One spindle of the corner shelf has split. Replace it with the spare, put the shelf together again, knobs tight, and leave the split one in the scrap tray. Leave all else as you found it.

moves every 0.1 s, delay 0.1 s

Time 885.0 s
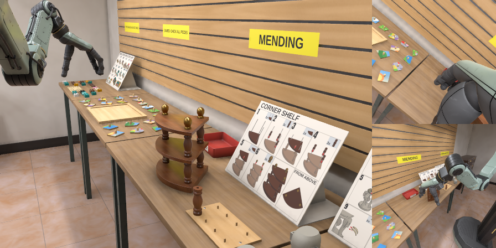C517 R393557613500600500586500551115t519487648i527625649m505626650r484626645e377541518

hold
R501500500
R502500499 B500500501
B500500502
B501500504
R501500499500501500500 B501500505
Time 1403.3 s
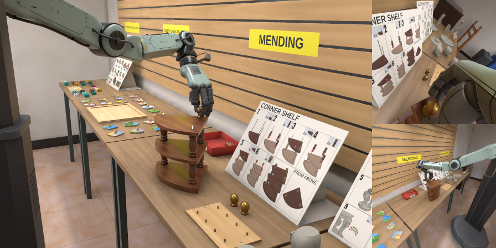C517 R512585566500600500540500408046t519524649i530588650m508588650r486548580e439520529

R499500500500480500500
R499500499500478500500
R500500500500475500500
R500501500500471500500
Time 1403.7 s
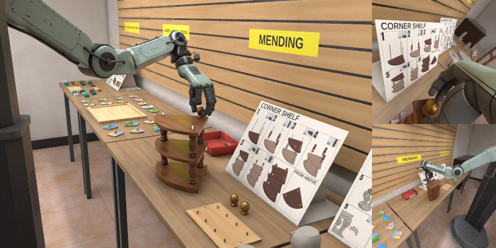C517 R512585566500600500568500426046t519524649i530588650m508588650r486548580e433535522

R500500500500467500500
R499500499501465500500
R499500499501464499500
R500501500501464499500
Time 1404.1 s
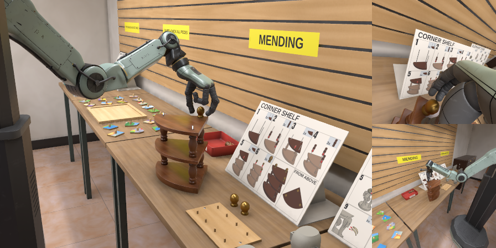C517 R512585566500600500595500470046t519524649i530588650m508588650r486548580e426549512

R500501500500464500500
R500501500500464500500
R500501499501464500500
R500500499501465501500
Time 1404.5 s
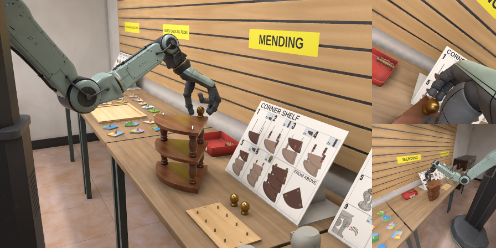C517 R512585566501600499597500525046t519524649i530588650m508588650r486548580e423557502

R500500500501465501500
R501500501501465501500
R501500500501466501500
R501500500501466501500
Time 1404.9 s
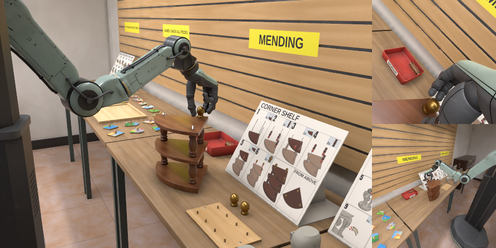C517 R512585566501600499570500572046t519524649i530588650m508588650r486548580e427557495

R500501500501465501500
R500500500501464501500
R500500500500464501500
R500500500500464501500
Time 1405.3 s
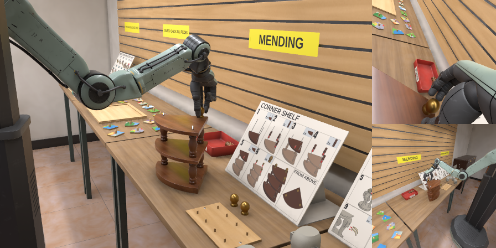C517 R512585566501600500522500598046t519524649i530588650m508588650r486548580e436552494

R500500500500465502500
R500499500500468502500
R499498500500471501500
R499498500500475501500
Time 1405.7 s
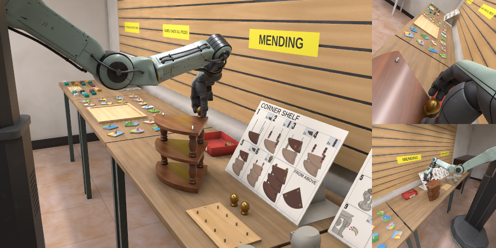C517 R512585566500600500471500596046t519524649i530588650m508588650r486548580e449539498

R500499500500479501500
R500499500500485500500
R499499500500493500500
hold
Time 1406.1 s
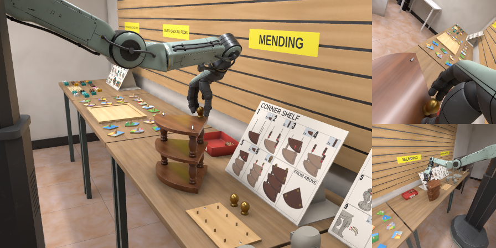C517 R512585566500600500445500584046t519524649i530588650m508588650r486548580e457525502

hold
hold
R501499500t501503500i500496500m500497500
R501498500t501507500i500492500m500493500
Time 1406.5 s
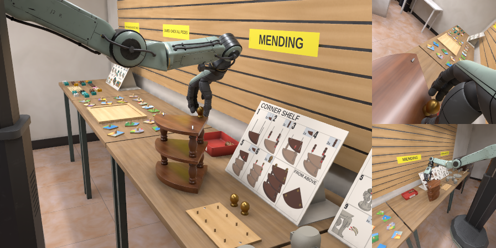C517 R512585566500600500445500584045t519524649i530588650m508588650r486548580e457524503

Rt500510500i500490500m500490500
Rt500511500i500494500m500490500
Rt500504500i500494500m500495500
Rt500504500m500497500
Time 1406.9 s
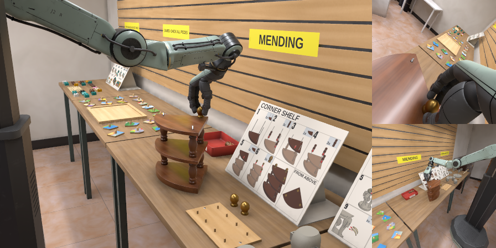C517 R512584566500600500445500584024t519535649i530579650m508577650r486548580e457524503

Rt501507498i500495499m500496499r500500499
Rt502516495i499492497m499492497r500500496
Rt502518494i499491497m499492496
Rt501515496i499493498m500494497r500500496
Rt501516496i499491498m500492498r500500497
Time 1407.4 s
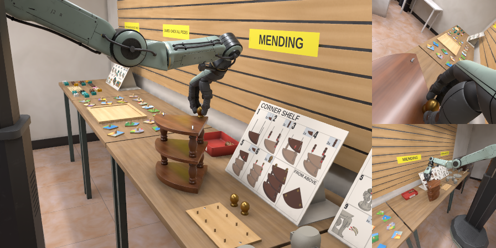C517 R512584566500600500445500584020t520537648i531575650m508575649r487548577e457524503

Rm500492498r500500497
Rr500501497
R500499500500504500500t501513497i499493498m500494498r500501497
R500499500500508500500t501509497i499495498m500496498r500501497
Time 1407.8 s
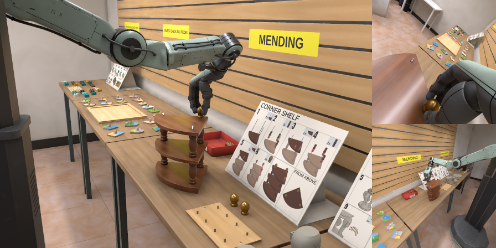C517 R512584566500600500445500584019t519537648i531575650m508575650r487549573e457524503

R499499500500513500500t501507498i499496498m500497498r500501497
R499500500500517500500t501505499i499497499m500497499
R499499500500518500500t501506499r500501499
R499499500500518500500t501510497i499495499m500495498
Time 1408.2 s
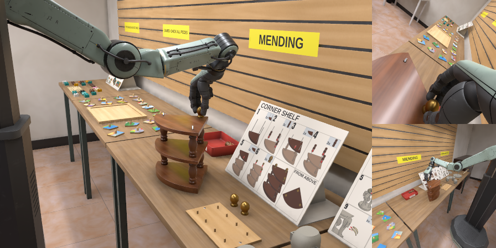C517 R512584566500600500462500592021t519536648i531575650m508575650r486550569e453533500

R499500500500518500500t502513496i499494498m500494497r500501499
R500500500500518500500t502511498i499495499m500495498
R500500500500518500500t502511497
R499499500500518499500t502514496i499494498m499494497
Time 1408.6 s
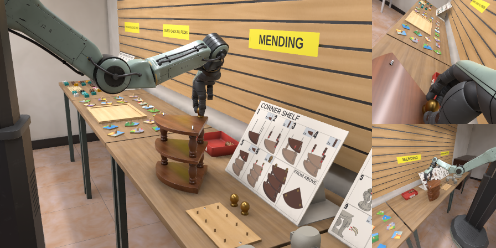C517 R512584566499600500489500599020t519536648i531575650m508575650r486551568e446542496

R499500500500518499500t502512497m499494498
R500500500500518500500t502510497i499495498m500495498
R500499500500518500500
R499500500500518499500t502511497m500495498
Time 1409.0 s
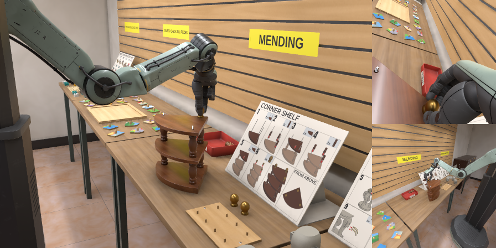C517 R512584566499600500518500598020t519536648i531575650m508575650r486551568e439549494

R499500501500518499500t502514497i498493499m500494498
R499500501500518500500t502516496i498492498m499493497
R499500500500518500500t502517495
R500500501500518500500t502514497i499493498
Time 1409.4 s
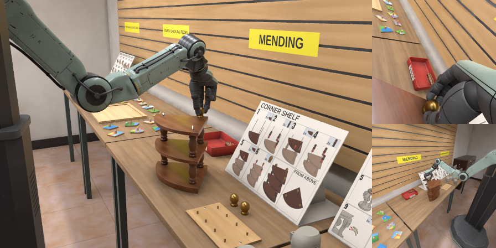C517 R512584566500600501545500590020t519536648i531575650m508575650r486551568e433554494

R500500501500518500500t502511497i499495498m500495498
R500500501499518500500t502510498m501496499
R499500501499518500500t502509498i499496499m501497499
R499500500500518499500t502508498
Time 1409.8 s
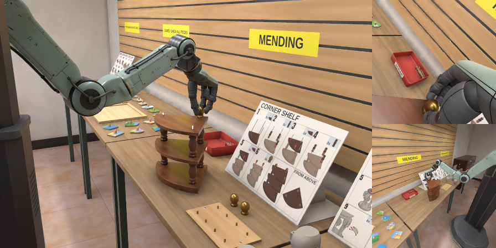C517 R512584566499600501568500573020t519536649i530575650m508575650r486551568e428557495

R499500501500517499500i500496499
R500500501499517500500t502507498i500497499
R500500501499518500500
R500500501500518500500i499497499
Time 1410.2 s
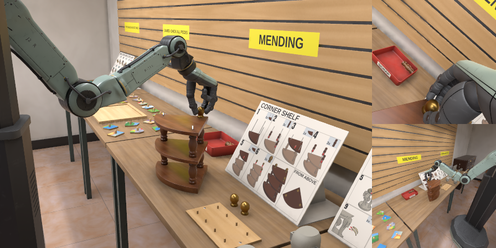C517 R512584566500600501585500552021t519536649i531575650m509575650r486551568e425558497

R499500501500518500500t502510498i499496499
R499500501499518500500t502513497i499495499m499495498
R499500501499518500500t503514496i499494498m499494497
R500500501499518500500t502513497m500494498
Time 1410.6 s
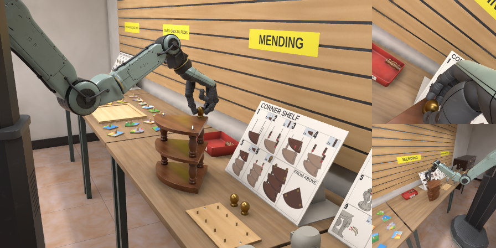C517 R512584566500600501597500526020t519536648i531575650m508575650r486551568e423557500

R500500501499518500500t502511497
R500500501500518500500
R500500501500518500500
R499500501499518500500i499495499
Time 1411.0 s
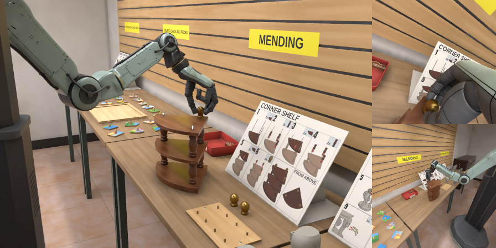C517 R512584566501600501600499498020t519536648i531575650m508575650r486551568e423555505

R499500501499518501500t503512497
R500500501499518501500
R500500501499518500500
R500500501500518500500t503510498m499495498
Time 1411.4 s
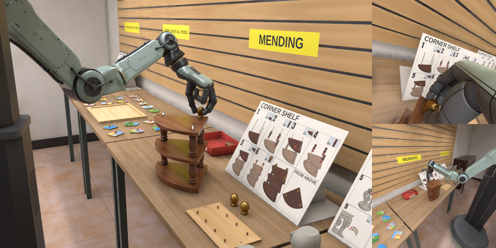C517 R512584566500600500595500470020t519536648i531575650m509575650r486551568e425551510

R500500501500518501500t502509498i499496499
R500500501499518501500m500496498
R500500501499518501500t502508498
R500500501500518501500
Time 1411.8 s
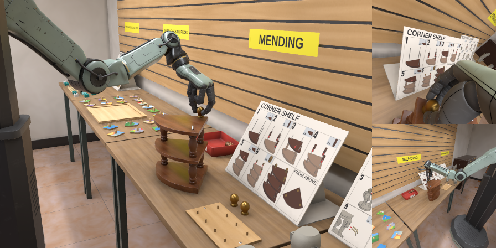C517 R512584566501600500583500445020t519536648i531575650m508575650r486551568e428545516

R500500501500518500500
R500500501499518500500
R500500501499518501500t503510498
R500500501500518501500i499495498m500495498
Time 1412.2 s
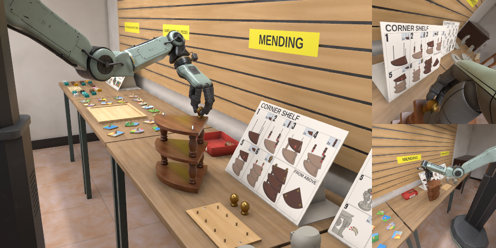C517 R512584566501600500565499424021t519536648i531575650m508576650r486551568e432536522

R500500501500518501500
R500500501500517501500
R500500500500514501500t503510497m500494498
R501500500500511501500t503511497i499493498m499493498
